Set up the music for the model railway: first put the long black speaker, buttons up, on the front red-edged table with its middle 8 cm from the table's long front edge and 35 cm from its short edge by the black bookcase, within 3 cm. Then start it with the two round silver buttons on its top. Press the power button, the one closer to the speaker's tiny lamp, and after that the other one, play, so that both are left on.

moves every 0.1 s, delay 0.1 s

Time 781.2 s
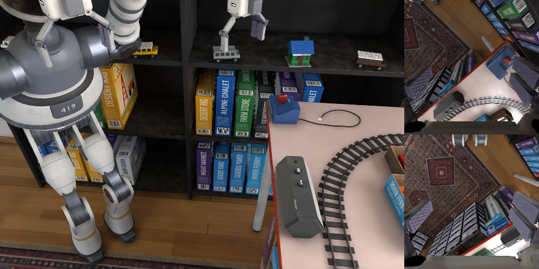C541 R434583411500600501577499563120e377548384 L527604471500600500577500564120e463550452

hold
L500501496500501499500
L501502489500502498500e498507488
L502505481499504497500e498513481
L502508475499505497500e496515478
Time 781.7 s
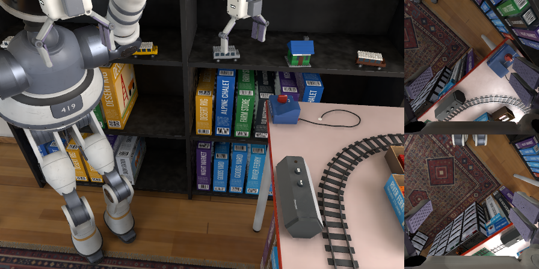C541 R434583411500600501577499563120e377548384 L527605469502600500578498562120e462551450

L502510469499506496500e494518475
L503510464498507494500e491518475
L503509471498506495500e491510485
Le493497500
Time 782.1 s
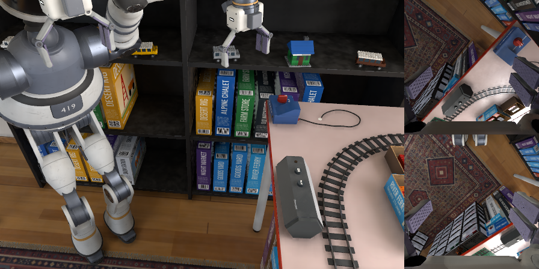C541 R434583411500600501577499563120e377548384 L528609456508600498583494555120e460558440

L500501497499501500497e496490509
L502503487499503498500e495497501
L506508469498506495495e492506491
L508513456498509492500e489507488
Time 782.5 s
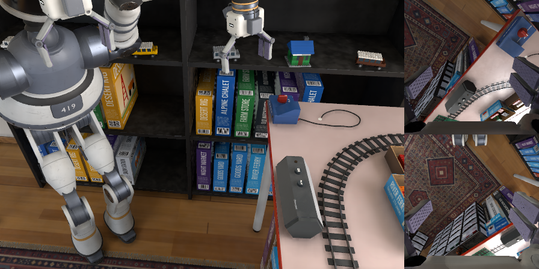C541 R434583411500600501577499563120e377548384 L529610451511599496585493551120e458557440

L507515452497511491500e487504492
L508516452497512491500e488500497
L509518452497512491497e493500498
L511519453497513490500e496500498
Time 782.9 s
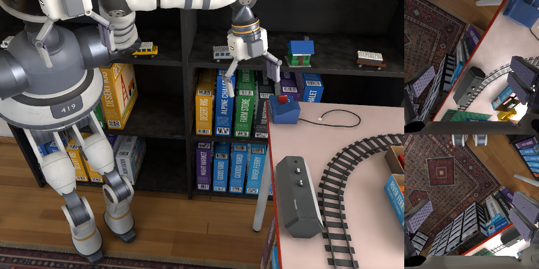C541 R434583411500600501577499563120e378549384 L533617432521597491591484538114e453559436

L511519455496513490500e499500499
L511520457496513490500e501504497
L512521460496512490497e503506496
L512522464497512490500e505507496
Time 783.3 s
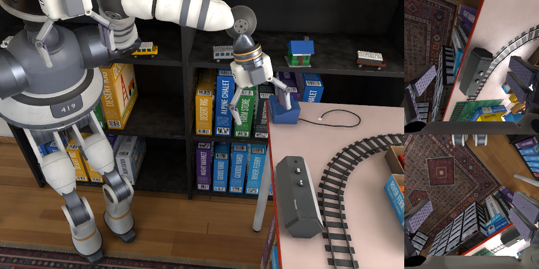C541 R434583411500600501577499563120e377548384 L537625414531594483594473522111e454560435

L512520467497512490500e508505498
L511520470497511491500e510505499
L512518471496510491500e511507499
L512517474497510492500
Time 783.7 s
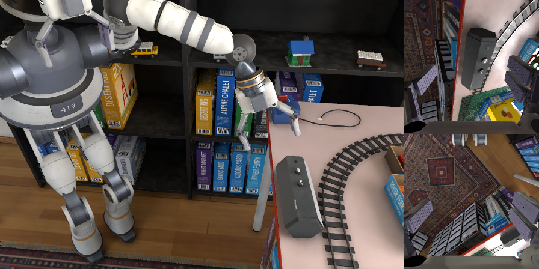C541 R434583411500600501577499563120e377548384 L542634400539588474592462508109e457563434

L512515478497509493497
L511513482498508494500
L510513486498507494500
L508511489498505495500
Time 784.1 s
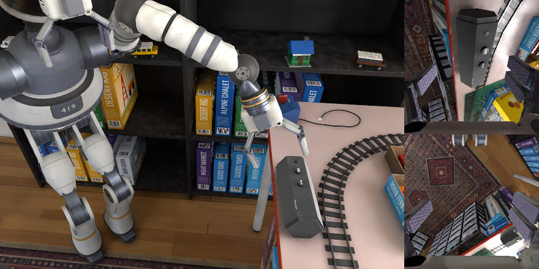C541 R434583411500600501577499563120e377549384 L546640392543584467589454498107e462567433

L506508491498504496500
L504504494
hold
hold
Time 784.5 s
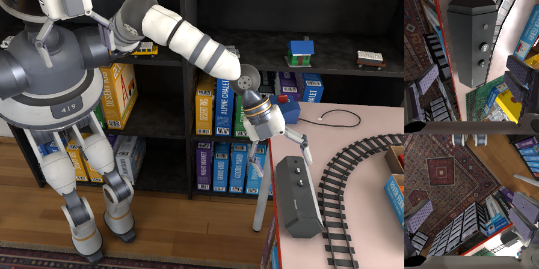C541 R434583411500600501577499563120e377549384 L548643388545582463587450495106e465569433

hold
L501503499
L503505497
L505509495500501500500
L506510494
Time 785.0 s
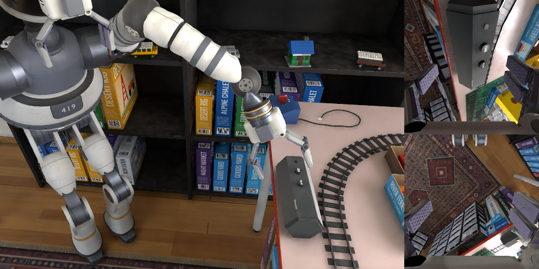C541 R434583411500600501577499563120e377549384 L549644387545581463587450495106e466570433

L507513494
L508514493
L509515493
L509515493
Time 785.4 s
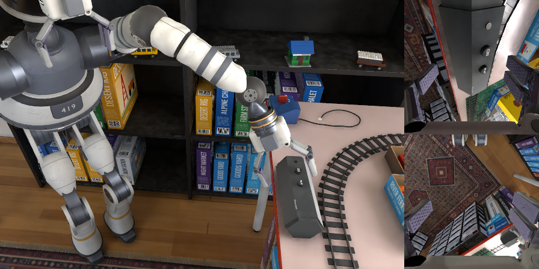C541 R434583411500600501577499563120e377549384 L552650385544582463587450494106e470575432

L507513494
L506512494
L505509495
L504508497
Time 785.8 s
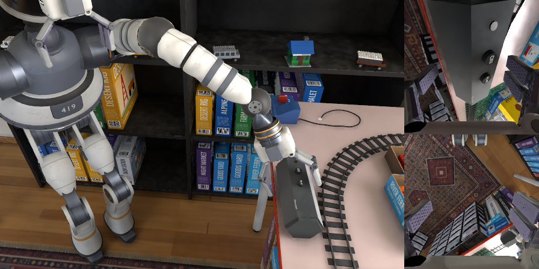C541 R434583411500600501577499563120e377549384 L555655382544582463587450494106e474581431

hold
hold
L500500499
L500500499500500500460
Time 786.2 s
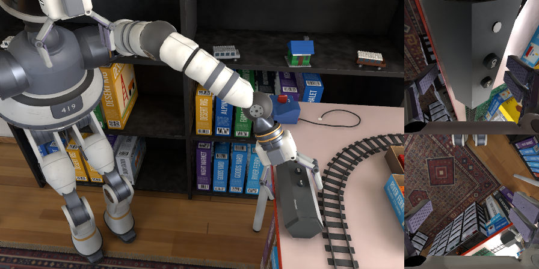C541 R434583411500600501577499563120e377549384 L556656382545581463587450495106e475583431

L500500500500500500460
L500500500500500500460
L500500500500500500460
L500500500500500500460
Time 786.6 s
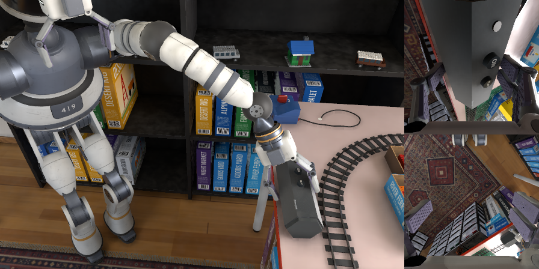C541 R434583411500600501577499563120e377549384 L556656382545581463586450495077e475583431

L500501500500500500490
L500501500500500500490
L500501500500500500490
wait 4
L500498500
L501495500
L501492501e496499498
L501488502e496496499
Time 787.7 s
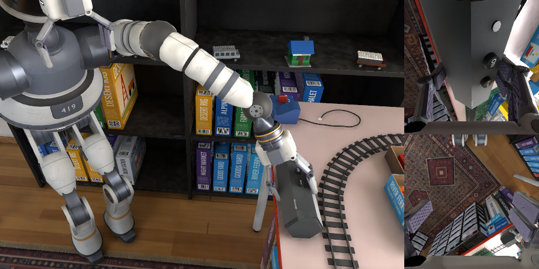C541 R434583411500600501577499563120e378549384 L556656382544582463587450495076e475583431

L501486504
L502485507
L504486511500502499500
L505487513500503499500
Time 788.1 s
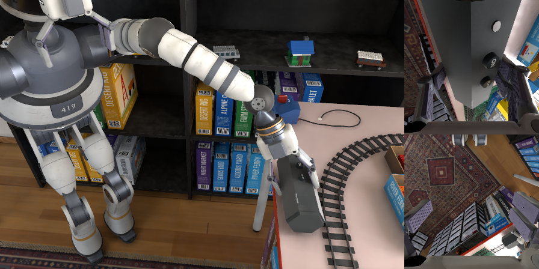C541 R434583411500600501577499563120e377548384 L556652383544582463587450494076e474581431

L506489516500504500500
L506490518500504500500
L507492521499504500500
L508495521499505500500
